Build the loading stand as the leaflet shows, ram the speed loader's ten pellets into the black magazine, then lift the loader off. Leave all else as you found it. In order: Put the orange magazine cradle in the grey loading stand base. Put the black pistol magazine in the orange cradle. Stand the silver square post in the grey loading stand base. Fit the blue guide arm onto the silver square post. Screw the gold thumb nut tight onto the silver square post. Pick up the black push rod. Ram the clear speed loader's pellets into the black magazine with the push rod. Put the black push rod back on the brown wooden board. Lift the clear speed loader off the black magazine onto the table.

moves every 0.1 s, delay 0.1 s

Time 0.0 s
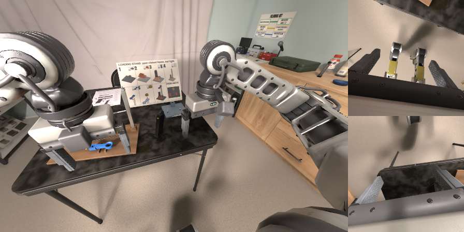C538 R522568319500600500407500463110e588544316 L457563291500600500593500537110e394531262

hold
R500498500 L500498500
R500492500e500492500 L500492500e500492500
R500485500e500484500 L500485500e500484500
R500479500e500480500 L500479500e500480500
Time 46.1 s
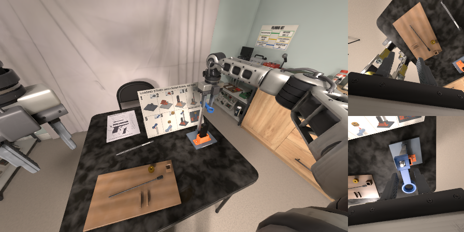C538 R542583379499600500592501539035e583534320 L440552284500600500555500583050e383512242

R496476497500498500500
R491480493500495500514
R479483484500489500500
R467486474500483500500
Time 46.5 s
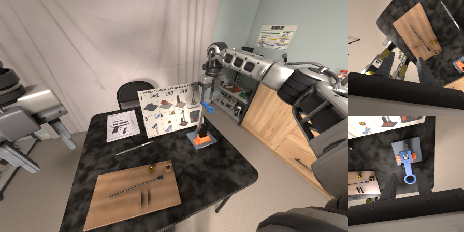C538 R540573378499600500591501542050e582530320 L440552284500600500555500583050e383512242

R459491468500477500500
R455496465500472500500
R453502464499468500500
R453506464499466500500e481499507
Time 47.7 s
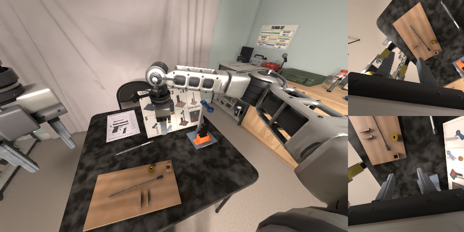C538 R487584335500600500470500595049e558535326 L440551284500600500555500583050e383512242

R478537483500472500500
R481540486500473501500
R484542488500475501500
R487543490500477500500
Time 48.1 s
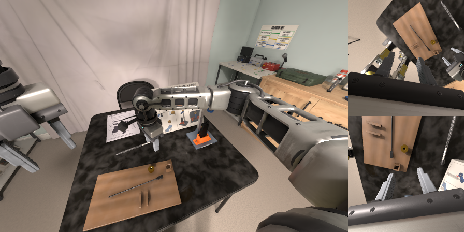C538 R477601328500600500431500573049e548543326 L440551284500600500555500583050e383512242

R491545493500478500500
R494545495500481501500
R497539497500485501500
R498530499500490500500
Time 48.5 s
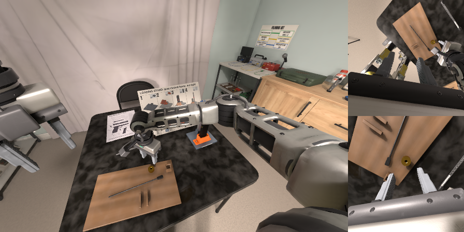C538 R472621324500600500411500546049e543552323 L440551284500600500555500583050e383512242

R499517499500495500500
R500505500
hold
hold
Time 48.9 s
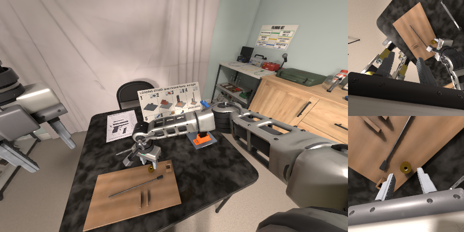C538 R472629324500600500407500537049e541556322 L440551284500600500555500583050e383512242

R500512500
R500524499
R500526499
R500520500
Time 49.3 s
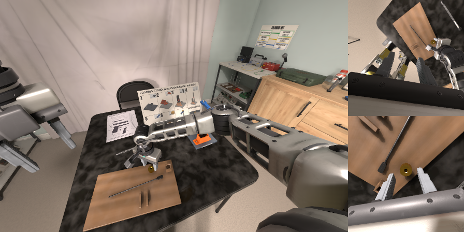C538 R472635324500600500407500537049e541558321 L440551284500600500555500583050e383512242

R500512500
hold
hold
R500499500500500500460
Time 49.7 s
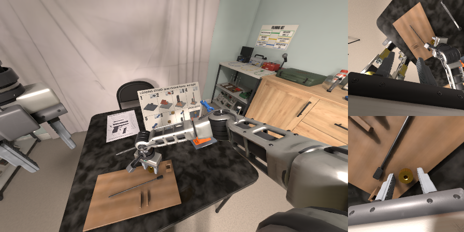C538 R471640323500600500407500537049e539561320 L440551284500600500555500583050e383512242

R501499500500500500460
R500500500500500500468
hold
R500498500
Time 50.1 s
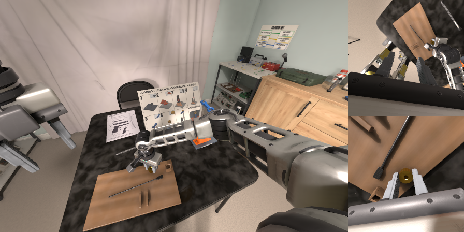C538 R472640323500600500407500537028e540561320 L440551284500600500555500583050e383512242

R500489500
R500481500
R500486500
R500495500
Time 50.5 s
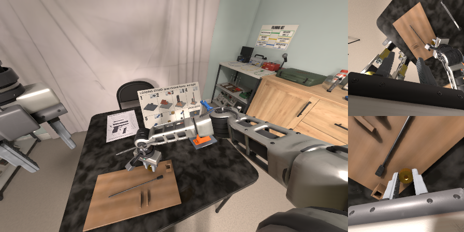C538 R472636323500600500407500537028e540559321 L440551284500600500555500583050e383512242

hold
hold
R500485500500499500500
R501469501500497500500
